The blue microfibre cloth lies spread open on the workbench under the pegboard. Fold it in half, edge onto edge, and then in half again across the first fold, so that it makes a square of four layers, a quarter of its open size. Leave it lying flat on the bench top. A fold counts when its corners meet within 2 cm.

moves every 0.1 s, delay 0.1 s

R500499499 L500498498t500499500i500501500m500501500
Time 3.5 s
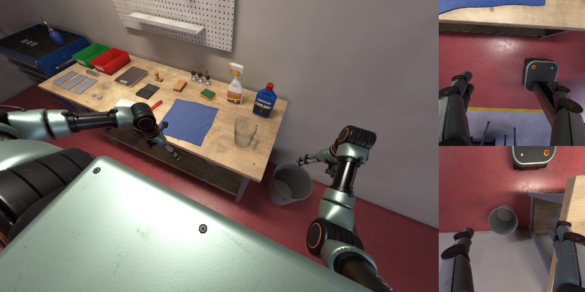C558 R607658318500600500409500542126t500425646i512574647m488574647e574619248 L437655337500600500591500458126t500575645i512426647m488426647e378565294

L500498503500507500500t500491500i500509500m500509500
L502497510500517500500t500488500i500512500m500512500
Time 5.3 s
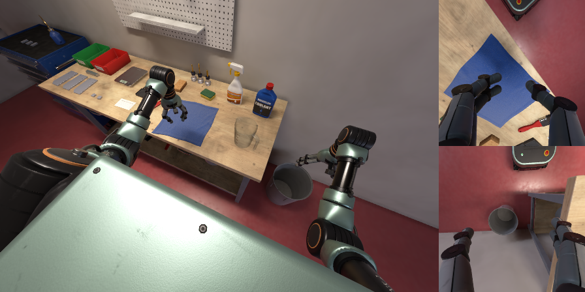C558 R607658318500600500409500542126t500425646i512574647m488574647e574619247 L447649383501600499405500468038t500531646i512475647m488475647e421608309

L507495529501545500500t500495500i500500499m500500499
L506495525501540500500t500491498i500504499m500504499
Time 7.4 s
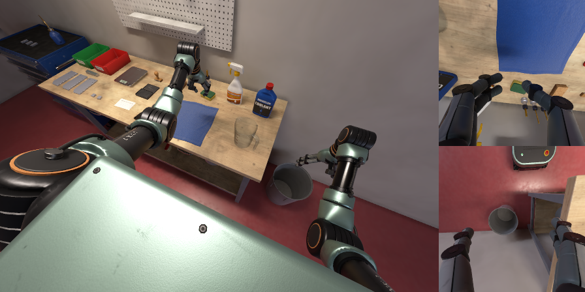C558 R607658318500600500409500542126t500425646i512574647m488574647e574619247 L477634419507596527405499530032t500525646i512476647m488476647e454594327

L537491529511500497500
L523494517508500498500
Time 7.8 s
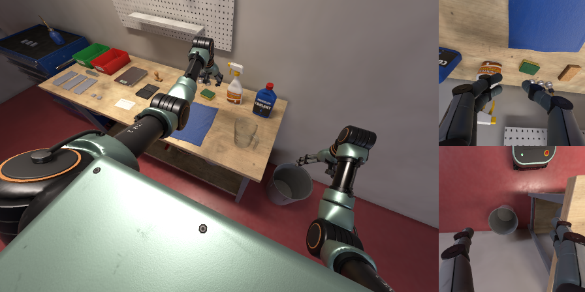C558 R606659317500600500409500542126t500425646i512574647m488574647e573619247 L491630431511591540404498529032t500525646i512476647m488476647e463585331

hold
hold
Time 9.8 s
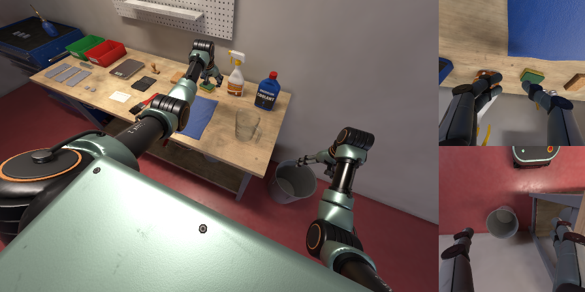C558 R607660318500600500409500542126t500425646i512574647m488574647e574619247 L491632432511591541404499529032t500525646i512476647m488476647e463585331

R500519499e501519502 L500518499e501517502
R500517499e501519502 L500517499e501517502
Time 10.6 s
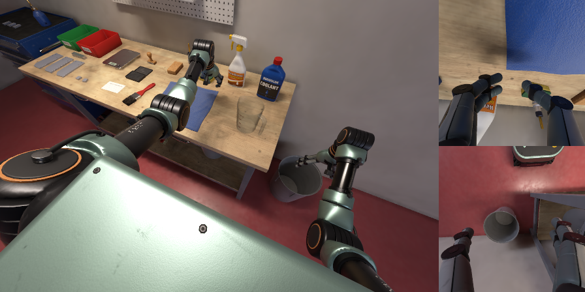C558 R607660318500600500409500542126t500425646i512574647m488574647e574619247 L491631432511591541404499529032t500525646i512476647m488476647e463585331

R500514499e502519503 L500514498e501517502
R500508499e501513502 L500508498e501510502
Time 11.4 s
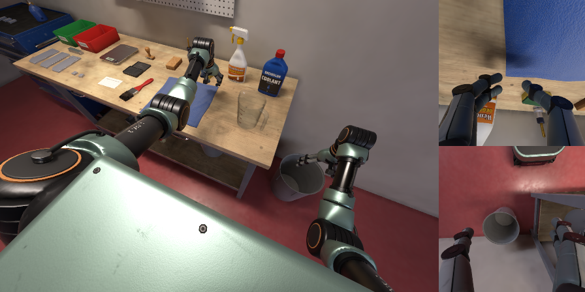C558 R607658318500600500409500542126t500425646i512574647m488574647e574619248 L491630432511591541404499529032t500525646i512476647m488476647e463586331

L499529498498504491500
L498525498498503494500
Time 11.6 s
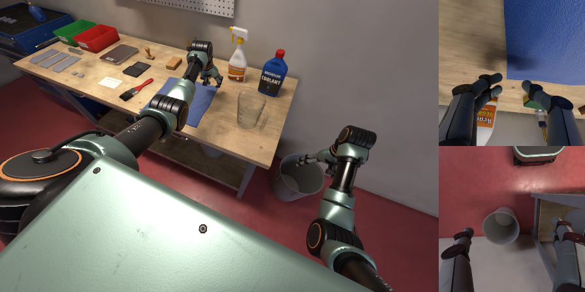C558 R607658318500600500409500542126t500425646i512574647m488574647e574619248 L491637431518590539405506532032t500525646i512476647m488476647e461587331

L499512498
L500504498
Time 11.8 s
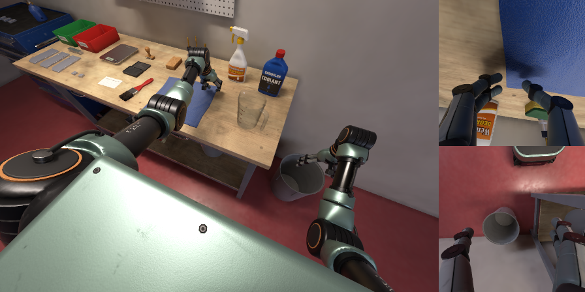C558 R607658318500600500409500542126t500425646i512574647m488574647e574619247 L492639431520590538406507533032t500525646i512476647m488476647e461586331

hold
hold
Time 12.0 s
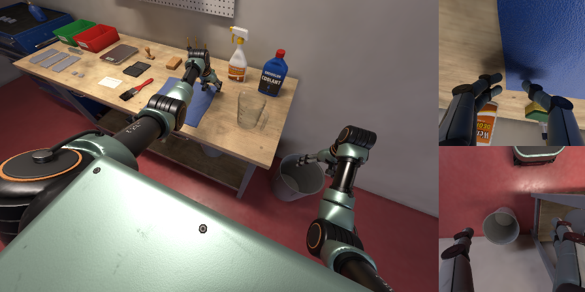C558 R607658318500600500409500542126t500425646i512574647m488574647e574619247 L491640431520590538406507533032t500525646i512476647m488476647e461586331

hold
L499499498
L499501498
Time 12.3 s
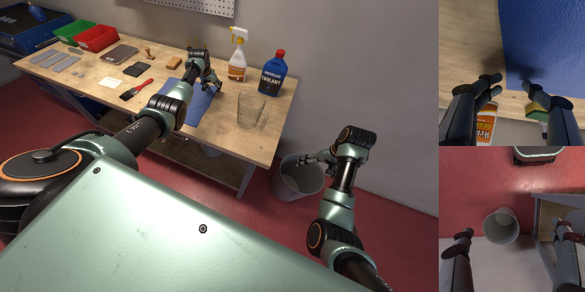C558 R607658318500600500409500542126t500425646i512574647m488574647e574619247 L491640431520590538406507533032t500525646i512476647m488476647e461586331

L499503497
L499504497
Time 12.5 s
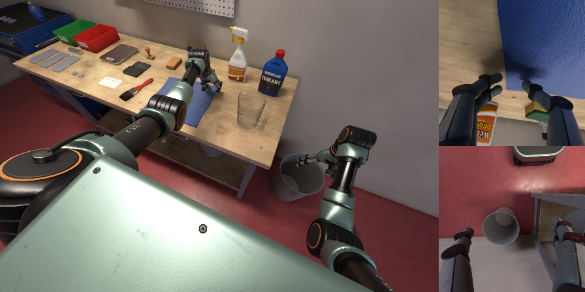C558 R607658318500600500409500542126t500425646i512574647m488574647e574619247 L491641431520590538406507533032t500525646i512476647m488476647e461586331

L500504498
L500505498
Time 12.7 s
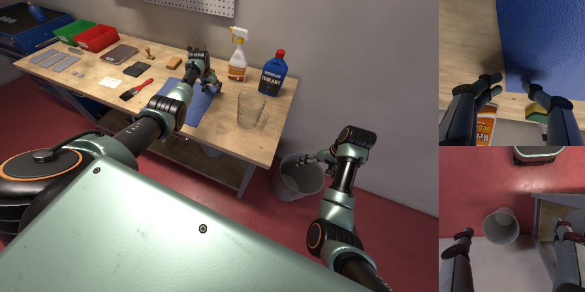C558 R607658318500600500409500542126t500425646i512574647m488574647e574619247 L491642431520590538406507533032t500525646i512476647m488476647e461587331

L500504498
L500498498
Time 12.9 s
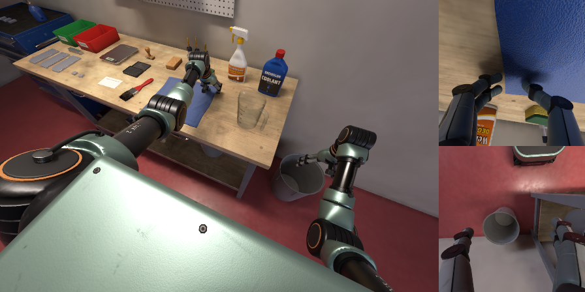C558 R607658318500600500409500542126t500425646i512574647m488574647e574619247 L491643431520590538406507533032t500525646i512476647m488476647e461587331

hold
hold
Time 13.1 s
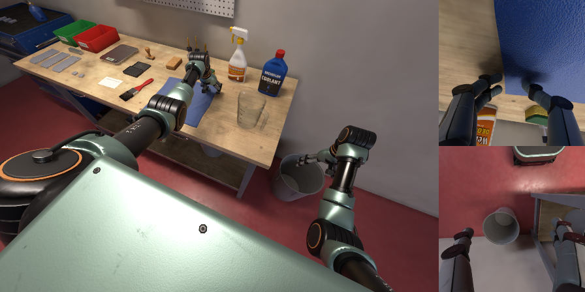C558 R607658318500600500409500542126t500425646i512574647m488574647e574619248 L491643431520590538406507533032t500525646i512476647m488476647e461586332

hold
hold
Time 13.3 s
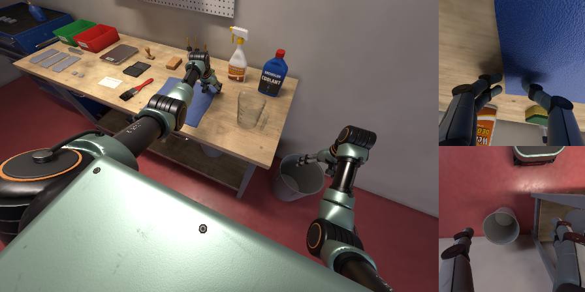C558 R607658318500600500409500542126t500425646i512574647m488574647e574619247 L491643431520590538406507533032t500525646i512476647m488476647e461586331

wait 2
L499500498500501499500
L499501498t500499500i500501500m500501500
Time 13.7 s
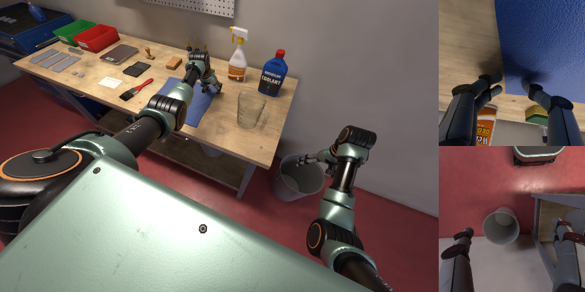C558 R607658318500600500409500542126t500425646i512574647m488574647e574619248 L491643431520590538406507533032t500526646i512476647m488476647e461586331

L499502498t500497500i500502500m500502500
L498503498t500494498i500505499m500504499
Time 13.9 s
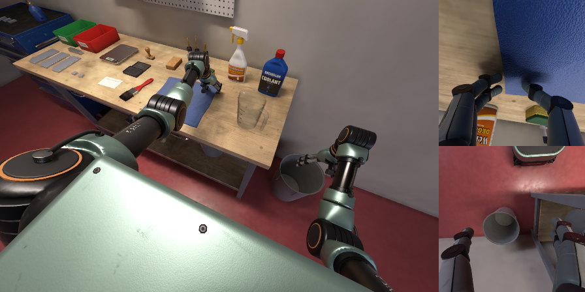C558 R607658318500600500409500542126t500425646i512574647m488574647e574619248 L491643431521590538406508533032t500525645i512476647m488476647e461586331

L497503499t500491497i500508498m500507498
L496503499t500490497i500509498m500508498
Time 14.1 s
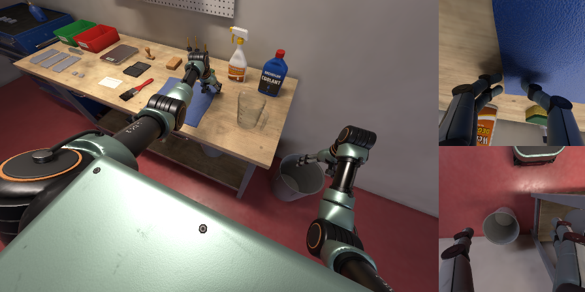C558 R607658318500600500409500542126t500425646i512574647m488574647e574619248 L491643432521590538406508533029t500523645i512476647m488478646e461586332

L495502499t500492498i500509498
L495502499t500494499i500507499m500505499
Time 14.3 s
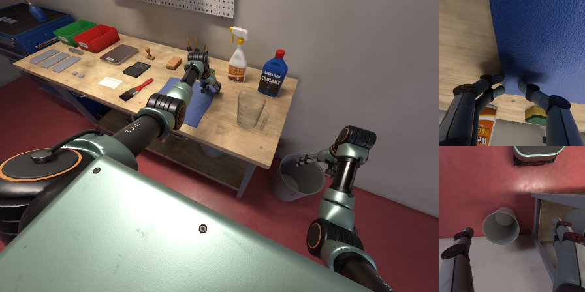C558 R607658318500600500409500542126t500425646i512574647m488574647e574619248 L490643432521590538406508533019t500517643i512480645m488483645e460586332

L495502499500500500500t500496499i500506499m500504499
L495502498t500496499i500506499m500504499
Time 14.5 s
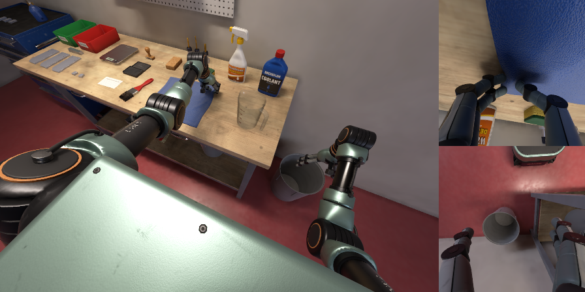C558 R607658318500600500409500542126t500425646i512574647m488574647e574619248 L490643432521590538406508533012t500513642i512483645m488485645e460586332

L496502498
L496503499t500497500i500505500m500503500
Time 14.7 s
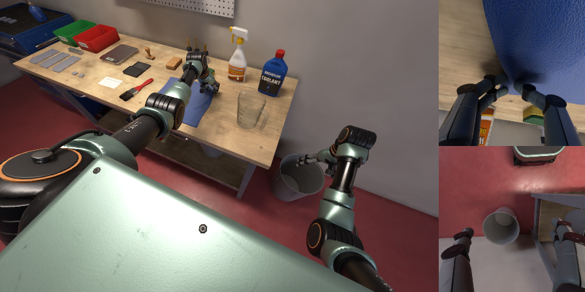C558 R607658318500600500409500542126t500425646i512574647m488574647e574619248 L489643432522590538406509533007t500511642i512486644m488488644e459586332

L495503499
L495503499t500498500i500505500m500502500
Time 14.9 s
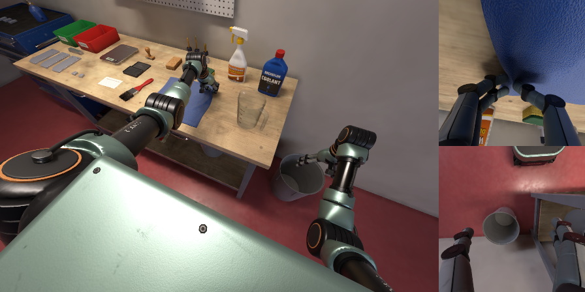C558 R607658318500600500409500542126t500425646i512574647m488574647e574619248 L489643433522590538406509533005t500510642i512487644m488489644e459585332

L495503499t500498500i500505499m500503500
Lt500498500i500506499
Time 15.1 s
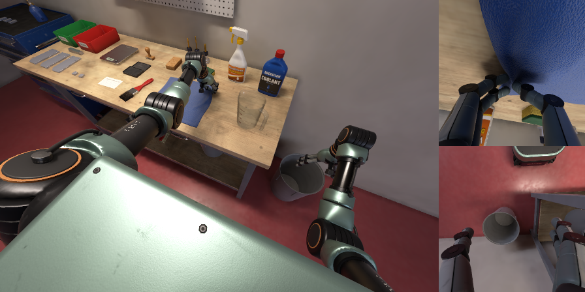C558 R607658318500600500409500542126t500425646i512574647m488574647e574619248 L488643433522590538406509533003t500509642i512487645m488490644e459585333

Lt500498500
Lt500497499i500506499m500502499
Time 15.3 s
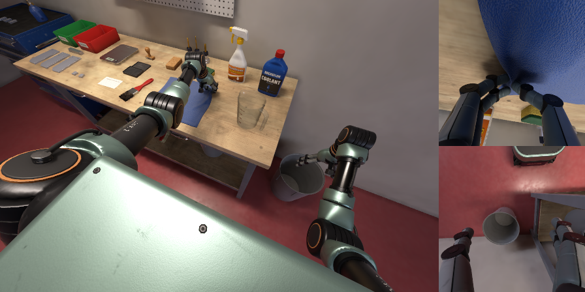C558 R607658318500600500409500542126t500425646i512574647m488574647e574619248 L488643433522590538406509533001t500508642i512488644m488491644e459585333

Lm500503499
hold
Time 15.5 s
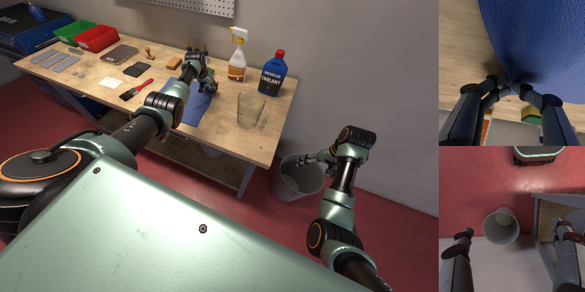C558 R607658318500600500409500542126t500425646i512574647m488574647e574619248 L488643433522590538406509533000t500507642i512489645m488492644e459585333

L499499499500500500500
L496490500502499501500t500497499
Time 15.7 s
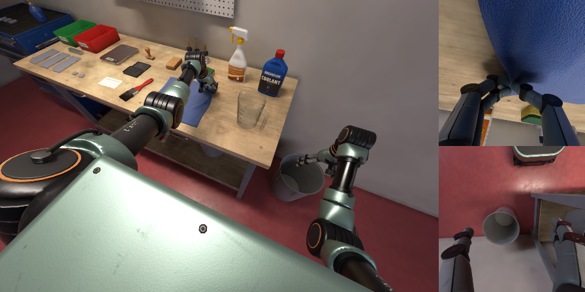C558 R607658318500600500409500542126t500425646i512574647m488574647e574619248 L488643433522590538406509533000t500507642i512489645m488492644e459585333

L490477501506497503500i500505499
L482469502509495504500t500500501i500502500m500500501
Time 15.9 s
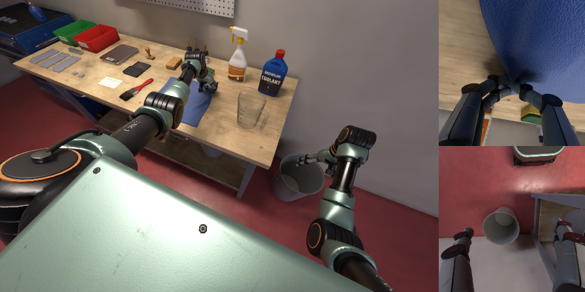C558 R607658318500600500409500542126t500425646i512574647m488574647e574619247 L487641433520589540406507532000t500507642i512490645m488492644e457589330

L476468505510495504500
L472472509510495504500t500501501i500501500
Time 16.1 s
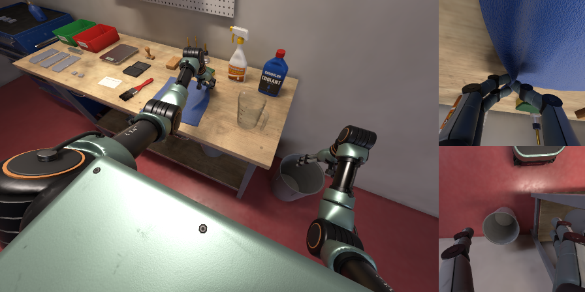C558 R607658318500600500409500542126t500425646i512574647m488574647e574619247 L483636434517588545405503530000t500508643i512490645m488492644e456591329

L469479512510495504500
L466485513510495504500i500502500
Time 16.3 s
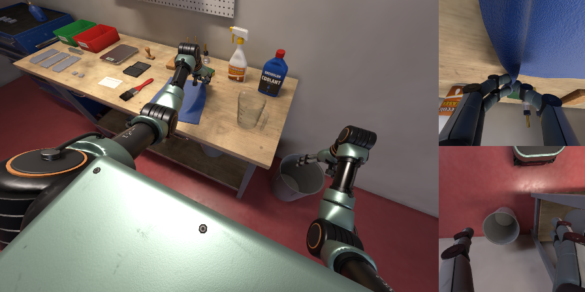C558 R607658318500600500409500542126t500425646i512574647m488574647e574619248 L476628437511583554403497525000t500509644i512490645m488492645e451593329

L464488514510494504500t500499500
L463492514509494504500
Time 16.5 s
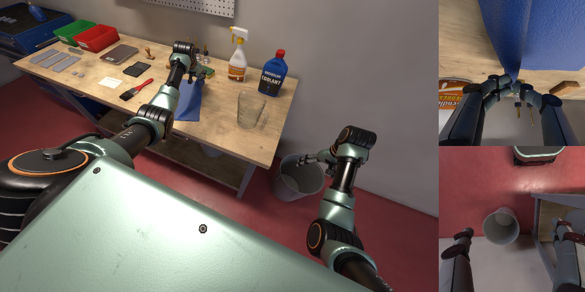C558 R607658318500600500409500542126t500425646i512574647m488574647e574619247 L470626440508580559403493522000t500509644i512491645m488492645e449594328

L463496514510495504500
L463501514510495504500m500501500
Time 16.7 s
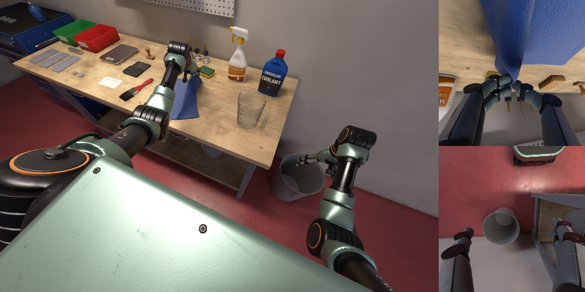C558 R607658318500600500409500542126t500425646i512574647m488574647e574619247 L459624444501575566402488516000t500509644i512491646m488492645e444594328

L463507513510495504500
L465513513510495505500
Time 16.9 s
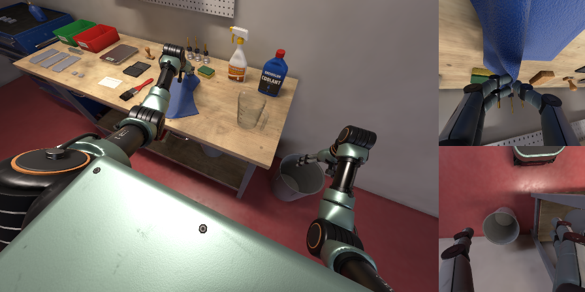C558 R607658318500600500409500542126t500425646i512574647m488574647e574619248 L453624447498572570402485513000t500509644i512491646m488492645e442594327

L468519512510495504500
L476520508507496503500t500498499i500502499m500501500
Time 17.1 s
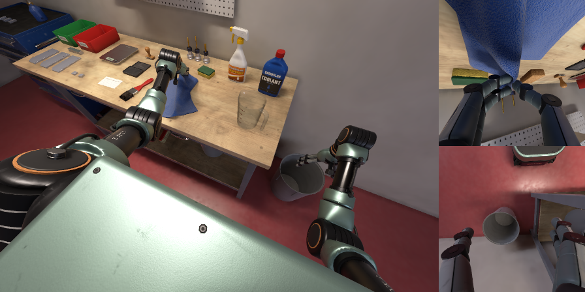C558 R607658318500600500409500542126t500425646i512574647m488574647e574619248 L445627450493566575402481508000t500509644i512491646m488493645e440595327

L484518504t500496499i500503499m500502500
L492515502t500498499i500502499m500501500
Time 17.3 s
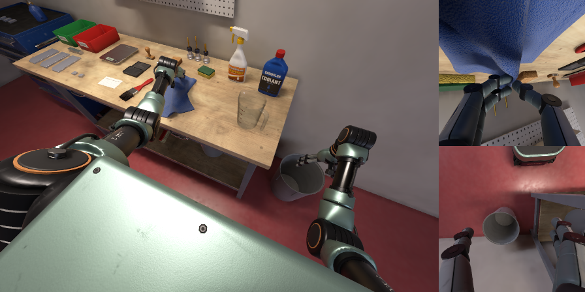C558 R607658318500600500409500542126t500425646i512574647m488574647e574619247 L439632452489562578402478503000t500509644i512491646m488493645e439595327

L495517500i500502500
L498512499
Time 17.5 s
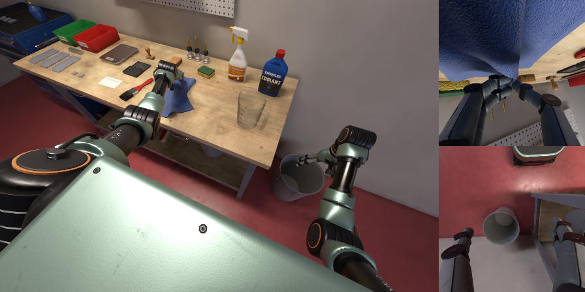C558 R607658318500600500409500542126t500425646i512574647m488574647e574619248 L437637453489561578403478503000t500508644i512491645m488494645e440593328

L500504498
hold
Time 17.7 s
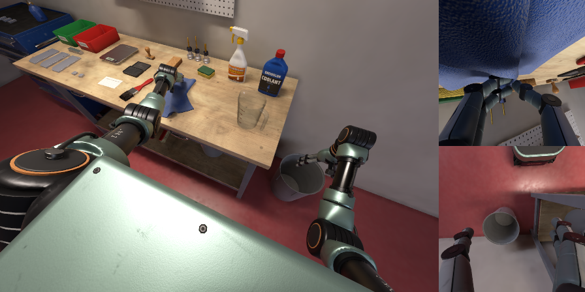C558 R607658318500600500409500542126t500425646i512574647m488574647e574619247 L436640454488561578403478503000t500509644i512492646m488494645e440592328

hold
hold
